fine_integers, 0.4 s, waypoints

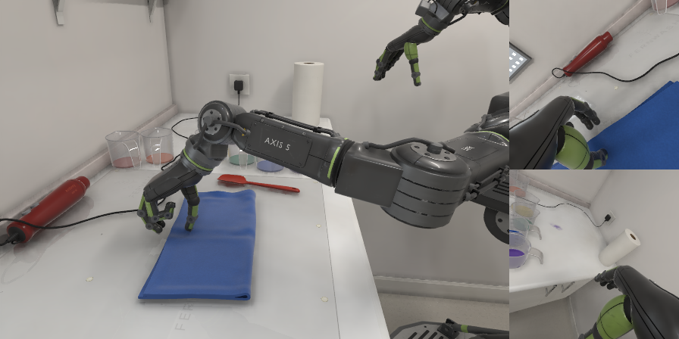R 355 62 1135, 0 0 -100, 100 0 0, 96, tips 15 -12 123, 21 106 124, 4 106 125, -13 107 122, -28 104 102. L 360 728 934, -2 0 -100, -65 -76 2, 38, tips 15 -20 124, 24 -73 125, 6 -74 125, -10 -40 66, -21 -39 60. Camera -162 945 1281, 72 -56 -40, -61 -79 0
35516,6174,113483,22199,22209,-15,9600,1492,-1201,12307,2112,10563,12425,393,10631,12533,-1256,10666,12164,-2816,10434,10224,36012,72754,93385,29378,-10870,-316,3850,1493,-2012,12421,2379,-7349,12516,634,-7375,12505,-993,-3993,6587,-2120,-3891,5958

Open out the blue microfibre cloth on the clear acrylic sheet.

35541,6178,113468,22204,22206,-11,9600,1492,-1200,12307,2112,10562,12425,393,10631,12533,-1256,10666,12164,-2816,10434,10224,36121,73196,92526,29382,-10881,-312,3870,1493,-1952,12456,2383,-7353,12514,637,-7368,12508,-996,-4000,6583,-2093,-3883,5965
